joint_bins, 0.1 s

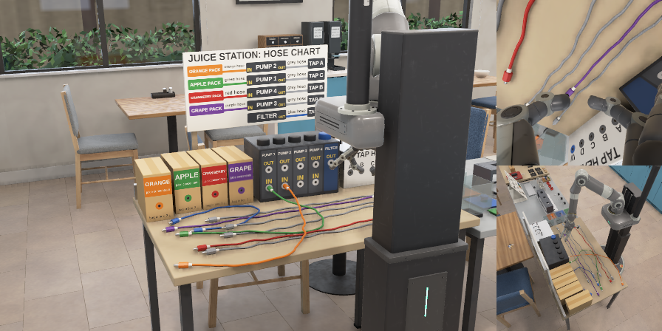R joints 23 51 0 123 1 -3 -63, 466 -180 914, 13 -6 -99, 76 65 6, 26, tips 0 -26 158, 30 125 157, 0 24 160, -30 124 157. Torso joints 979. Base. Camera -1181 764 1508, 92 -28 -29, -30 -96 -2

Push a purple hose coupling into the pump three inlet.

133 134 128 120 127 131 128 43 128 128 128 128 128 128 128 128 128 128 128 128 128 128 128 128
